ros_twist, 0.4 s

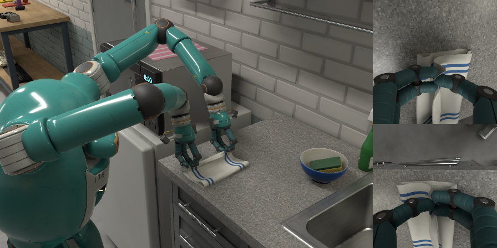R 397 123 31, 23 -23 -95, -67 67 -32, 0, tips 0 -9 129, 12 3 130, -12 4 130. L 503 234 31, 25 -24 -94, 68 -65 34, 0, tips 0 9 129, 12 -4 129, -12 -3 129. Camera 600 -1042 805, -16 87 -46, 99 17 -2

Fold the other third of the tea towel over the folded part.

right_twist: {linear: {x: -0.022, y: 0.018, z: -0.033}, angular: {x: -0.06, y: -0.04, z: 0.02}}
right_gripper: {position: 0.001}
right_thumb: {thumb_x: 0.000, thumb_y: 0.000, thumb_z: 0.000}
right_index: {index_x: 0.000, index_y: 0.000, index_z: 0.000}
right_middle: {middle_x: 0.000, middle_y: 0.000, middle_z: 0.000}
left_twist: {linear: {x: -0.019, y: 0.019, z: -0.033}, angular: {x: -0.04, y: -0.04, z: 0.00}}
left_gripper: {position: 0.000}
left_thumb: {thumb_x: 0.000, thumb_y: 0.000, thumb_z: 0.000}
left_index: {index_x: 0.000, index_y: 0.004, index_z: 0.001}
left_middle: {middle_x: 0.000, middle_y: 0.000, middle_z: 0.000}
